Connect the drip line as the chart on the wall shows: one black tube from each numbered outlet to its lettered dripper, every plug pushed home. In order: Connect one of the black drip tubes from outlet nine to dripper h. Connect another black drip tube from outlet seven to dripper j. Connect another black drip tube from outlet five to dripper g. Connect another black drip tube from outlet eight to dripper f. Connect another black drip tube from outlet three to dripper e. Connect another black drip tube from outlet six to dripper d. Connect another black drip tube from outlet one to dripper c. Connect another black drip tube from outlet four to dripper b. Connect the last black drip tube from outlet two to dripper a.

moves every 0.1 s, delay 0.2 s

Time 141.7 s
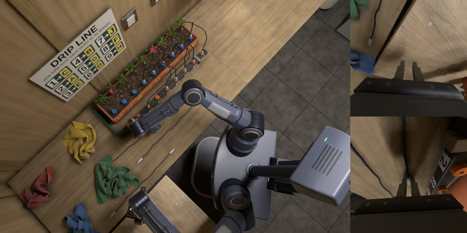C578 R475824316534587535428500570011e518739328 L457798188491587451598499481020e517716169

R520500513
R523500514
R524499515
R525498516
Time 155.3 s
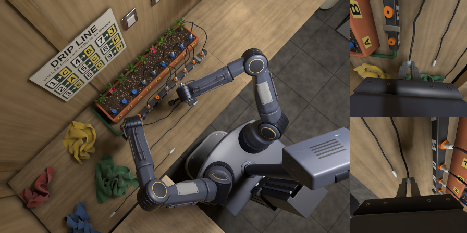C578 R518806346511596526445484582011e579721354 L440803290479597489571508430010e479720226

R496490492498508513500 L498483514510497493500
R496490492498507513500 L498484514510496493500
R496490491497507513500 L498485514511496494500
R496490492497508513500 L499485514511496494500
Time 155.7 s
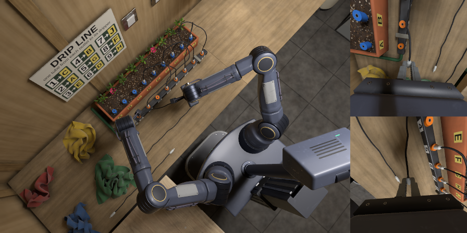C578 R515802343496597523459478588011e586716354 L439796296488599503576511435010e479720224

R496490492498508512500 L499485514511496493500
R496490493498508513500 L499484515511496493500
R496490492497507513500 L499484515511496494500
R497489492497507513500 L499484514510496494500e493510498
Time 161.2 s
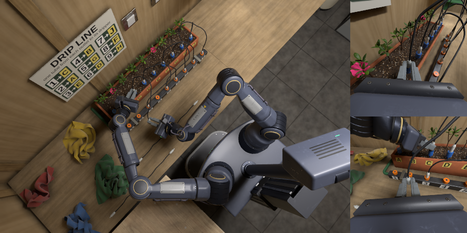C578 R465799311422550538545500590011e555726335 L445796350521550584597500475010e462757229

L501508500
hold
L501505500
hold
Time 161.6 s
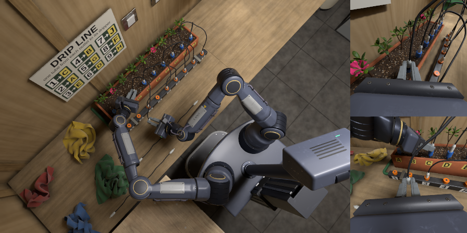C578 R465799311422550538545500590011e555726335 L445798350522549584597500475010e462758229

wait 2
L501503500
L501502500
L501501500
L501499500
L501498500
L501497501
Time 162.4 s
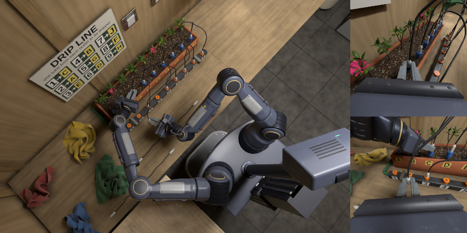C578 R465799311422550538545500590011e555726335 L445798350522549584597500475010e462758229

hold
L501496501
hold
hold
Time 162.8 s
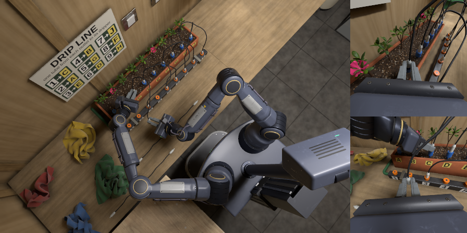C578 R465799311422550538545500590011e555726335 L445798350522550584597500475010e462757229

L501497500
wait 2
L501498500501499500514
L501498500501500500508
hold
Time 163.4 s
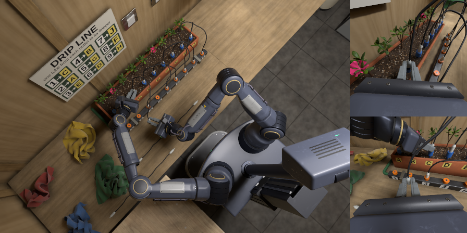C578 R465799311422550538545500590011e555726335 L445798350521551584597500475010e462757229

L501499500500500500500
hold
hold
L502499500
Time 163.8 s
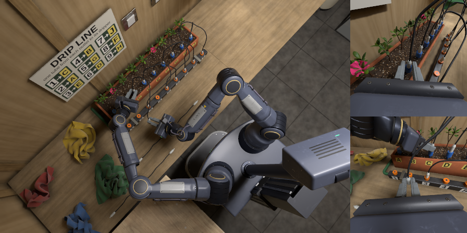C578 R465799311422550538545500590011e555726335 L444797350521550584597500475018e462757229

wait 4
L499497493
L497494484
L495490474
R501499499 L493487468e502497474
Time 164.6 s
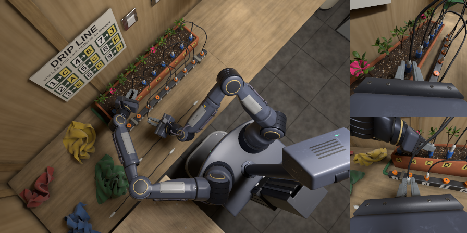C578 R465799311422550538545500590011e555726335 L444797349521550584597500475018e462757228

R499499499 L489485464
R497499498 L487483463
R496499498 L485481462
R497500498 L486481463
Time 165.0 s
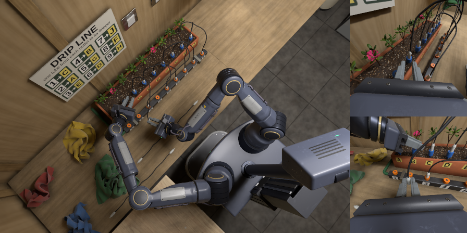C578 R465799311422550538545500590011e555726335 L441793337521550584597500476018e463755217

R496500498 L486482463
R495499498 L486483463
R492500498 L485485462
R487502497 L485490461
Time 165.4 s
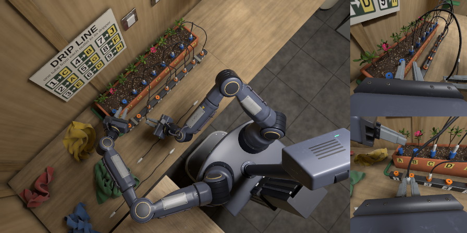C578 R463799310423550538545500589011e554727334 L434785321521550584597500476018e466751207

R479503497 L485497460
R472505497 L484503458
R468506496 L484505457e504510482
R468506495 L486505459
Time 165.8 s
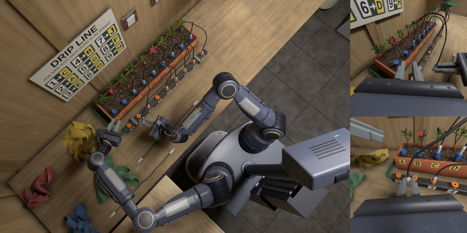C578 R456800309423550538545500589011e551730332 L427781305521550584597500476018e469750198

R471507496 L488504465
R474509498 L490503472
R480511500 L494501484
R485511501 L498500493
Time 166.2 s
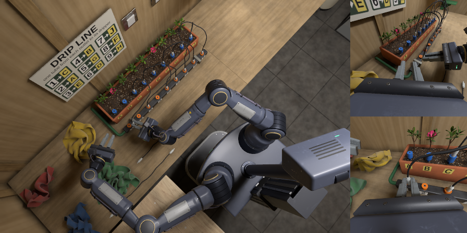C578 R443804307423550539545500589011e544738326 L420784288521550584597500476018e471753191

R493507501
hold
R502499500 L502498500500500501500
hold
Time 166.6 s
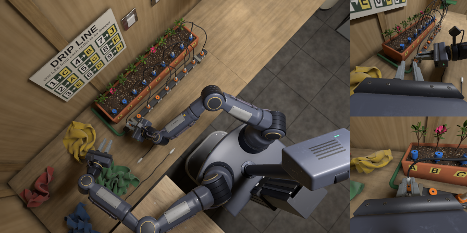C578 R436808307423550538545500589011e540743323 L418784283521550584597500475018e471754190

hold
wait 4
L502499501
hold
hold
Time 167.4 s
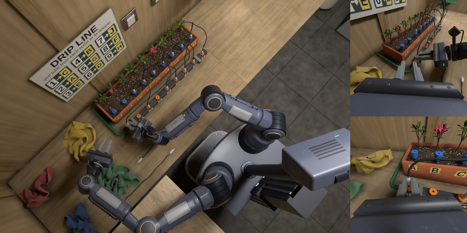C578 R436808307422550538545500590011e540743323 L418784283521550584597501475018e471754190

hold
R501500500
R501502499
R502503498
R502502498
R502501499
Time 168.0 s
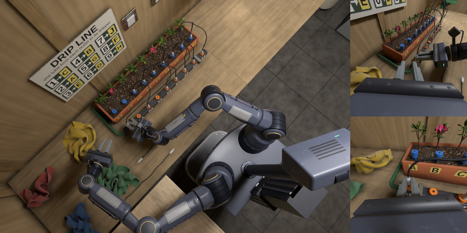C578 R436809307422550538545500590011e540744323 L418784283521550584597501475018e471754190

R501501500
R501503501
R502504500
R502505500
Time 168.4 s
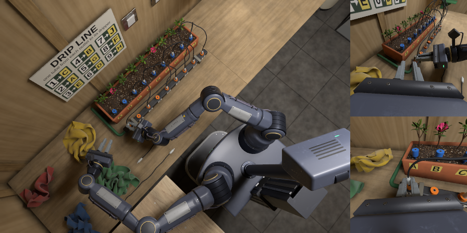C578 R436810307422550538545500590011e539744323 L418784283521550584597501475018e471754190

R502506500
R502506500
R502506500e498507502
R502507500
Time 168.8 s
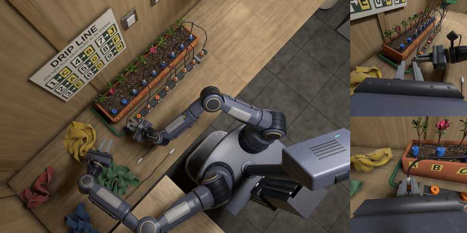C578 R436811307422550539545500589011e539745323 L418784283521550584597501475018e471754190

R502508500
R502509500
hold
hold
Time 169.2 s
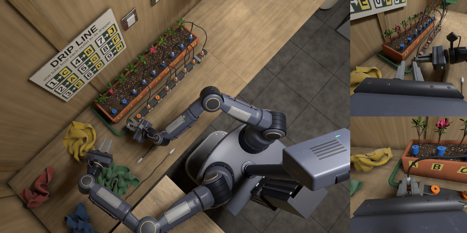C578 R436812307422549539545501590011e539747323 L418784283521550584597501475018e471754190

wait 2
R501505500
R501504500
R501503500
R502501500
R502500500
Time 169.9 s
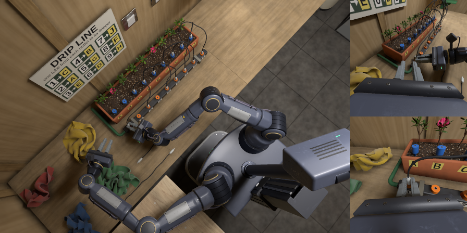C578 R436813307422549539545500589011e539747323 L418784283521550584597501475018e471754190

R502499500
R501498500
R501497500
hold
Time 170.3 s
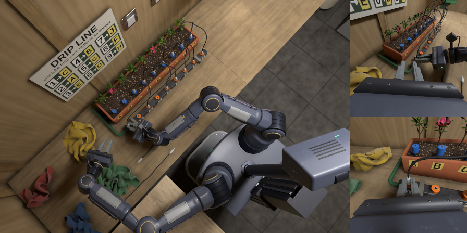C578 R436813307422550538545500590011e539747323 L418784283521550584597501475018e471754190

hold
R501498500
hold
R501499500
R501499500500500501515
R501499500500500501510
hold
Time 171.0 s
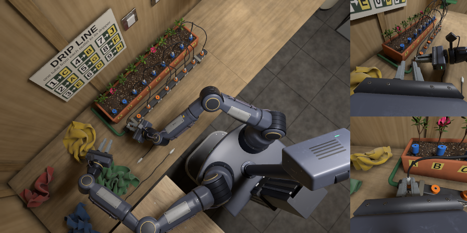C578 R436813307423550538545500589011e539747323 L418784283521550584597501475018e471754190

hold
hold
hold
R509498497
R516495493 L502499500500500500505
